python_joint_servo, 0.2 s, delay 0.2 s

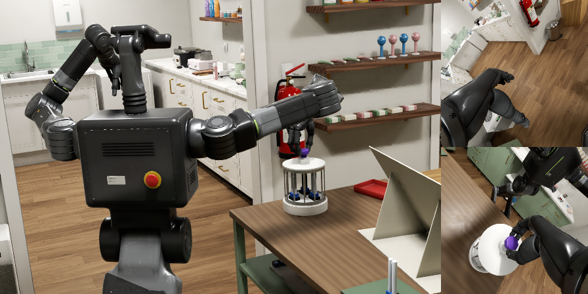R joints 113 58 -118 67 133 -111 -127, 406 -420 1097, 0 0 -100, -74 68 0, 28, tips 14 24 124, 24 68 125, 6 66 125, -10 43 56, -22 42 51. L joints 96 39 -45 99 68 -116 46, 469 218 1310, 0 0 -100, -100 0 0, 96, tips 15 12 123, 21 -106 124, 4 -106 125, -13 -107 122, -28 -104 102. Torso joints 360. Base. Camera -1538 -547 1625, 95 20 -25, 19 -98 -7
right.servo_j([1.971, 1.013, -2.062, 1.177, 2.323, -1.929, -2.215])
right.gripper.move(0.028)
right.move_thumb(0.014, 0.024, 0.124)
right.move_index(0.024, 0.068, 0.125)
right.move_middle(0.006, 0.066, 0.125)
right.move_ring(-0.010, 0.043, 0.056)
right.move_little(-0.022, 0.042, 0.051)
left.servo_j([1.677, 0.680, -0.786, 1.735, 1.185, -2.019, 0.798])
left.gripper.move(0.096)
left.move_thumb(0.015, 0.012, 0.123)
left.move_index(0.021, -0.106, 0.124)
left.move_middle(0.004, -0.106, 0.125)
left.move_ring(-0.013, -0.107, 0.122)
left.move_little(-0.028, -0.104, 0.102)
torso.move(0.360)
base.move(0.000, 0.000, 0.000)

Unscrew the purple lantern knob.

right.servo_j([2.057, 1.255, -2.072, 1.375, 2.364, -1.542, -1.557])
right.gripper.move(0.038)
right.move_thumb(0.015, 0.018, 0.124)
right.move_index(0.024, 0.074, 0.125)
right.move_middle(0.006, 0.073, 0.125)
right.move_little(-0.022, 0.041, 0.052)
left.servo_j([1.666, 0.686, -0.786, 1.746, 1.183, -2.013, 0.802])
torso.move(0.365)
